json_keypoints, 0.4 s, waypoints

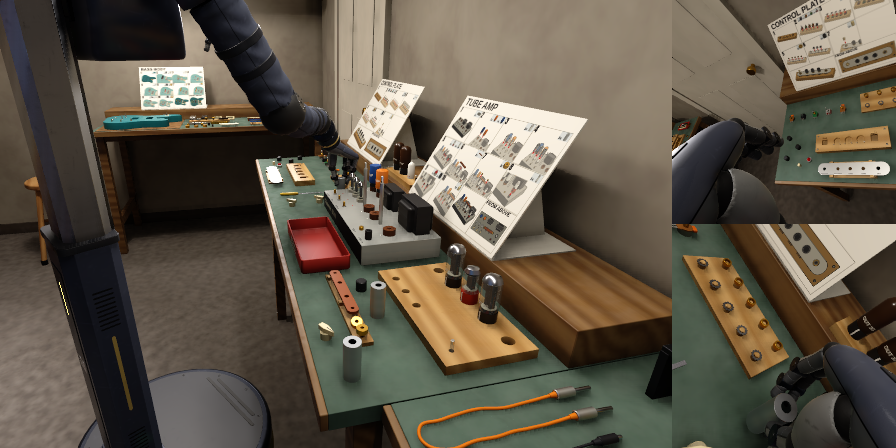R 601 -53 71, 0 0 -100, 100 -1 0, 20, tips 15 30 124, 24 65 125, 6 65 125, -10 41 57, -22 41 52. L 459 330 454, 0 0 -100, -100 0 0, 96, tips 15 12 123, 21 -106 124, 4 -106 125, -13 -107 122, -28 -104 102. Base. Camera -291 -955 450, 64 66 -38, 72 -69 0
{"right": {"points": [601.5, -53.2, 190.9, 581.4, -53.0, 70.9, 621.4, -53.4, 70.9], "thumb": [14.9, 30.3, 124.0], "index": [23.8, 65.4, 125.4], "middle": [6.5, 65.2, 125.0], "ring": [-9.7, 41.4, 56.8], "little": [-21.8, 41.3, 51.5]}, "left": {"points": [459.1, 330.0, 573.7, 401.1, 330.0, 453.8, 517.1, 330.0, 453.7], "thumb": [15.0, 12.0, 123.1], "index": [21.1, -105.7, 124.2], "middle": [4.0, -106.2, 125.3], "ring": [-12.6, -106.9, 121.5], "little": [-28.2, -104.4, 102.2]}, "base": [0.0, 0.0, 0.000]}

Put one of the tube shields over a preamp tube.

{"right": {"points": [600.8, -55.7, 244.1, 588.3, -55.8, 124.1, 613.4, -55.6, 124.1], "thumb": [17.0, 47.7, 118.1], "index": [22.1, 54.7, 122.4], "middle": [6.2, 56.3, 121.9], "ring": [-10.7, 42.4, 55.8], "little": [-21.7, 42.2, 50.6]}, "left": {"points": [458.8, 329.7, 573.9, 400.8, 329.7, 453.9, 516.8, 329.7, 453.9]}}
